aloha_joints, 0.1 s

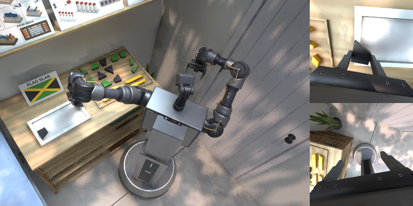R joints 139 3 -113 99 -62 45 -172, 455 -26 274, 0 0 -100, 0 -100 0, 110. L joints 51 146 -93 118 -51 16 118, -32 651 89, 0 0 -100, -78 63 0, 54. Torso joints 680. Base. Camera -751 63 1574, 54 5 -84, 35 -92 17
[0.887, 2.554, -1.631, 2.065, -0.898, 0.281, 2.057, 0.49, 2.423, 0.045, -1.973, 1.721, -1.073, 0.790, -3.009, 1.00, 0.680, 0.000, 0.000, 0.000]

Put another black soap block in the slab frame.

[0.638, 2.546, -1.774, 2.092, -0.542, 0.303, 2.125, 0.46, 2.422, 0.044, -1.976, 1.716, -1.073, 0.791, -3.014, 1.00, 0.680, 0.000, 0.000, 0.000]
